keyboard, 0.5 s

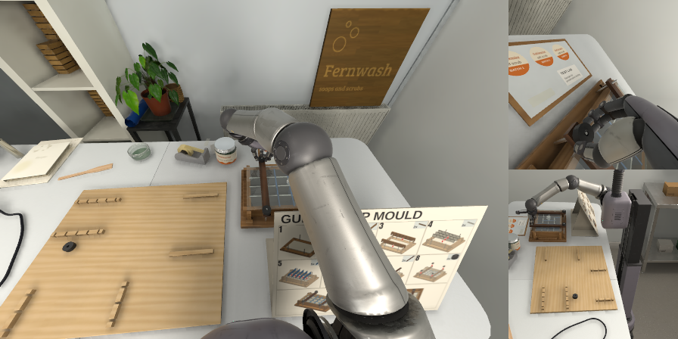R 29 458 460, 0 100 0, 100 0 9, 20, tips 12 22 104, 20 56 105, 5 54 105, -9 36 47. Base. Head -6 49. Camera 562, 0 75 66, 100 0 0

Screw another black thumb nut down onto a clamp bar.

> w1 q30 z17 thumb 1 -9 0 index 0 8 0 middle 0 10 -1 ring 1 -2 5
